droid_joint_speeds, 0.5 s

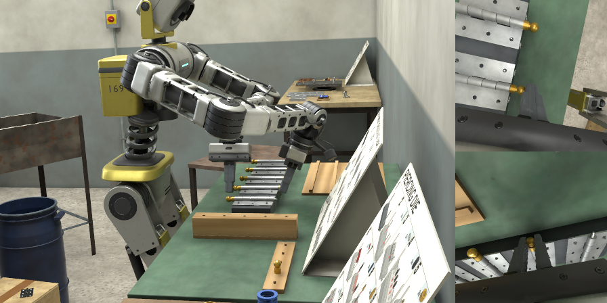R joints 67 34 -81 87 89 -98 -125, 400 -154 44, -37 1 -93, -3 -100 0, 13. L joints 63 0 -94 106 -122 74 14, 251 -149 40, -2 -34 -94, -100 3 1, 0. Torso joints 433. Base. Camera 541 -1776 511, -17 96 -22, 99 16 -5

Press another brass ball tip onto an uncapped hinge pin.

[0.00, 0.00, 0.01, -0.02, 0.00, 0.01, -0.02, 1.00, 0.00, 0.00, 0.00, 0.00, 0.01, 0.00, 0.00, 1.00, 0.000, 0.000, 0.000, 0.000]
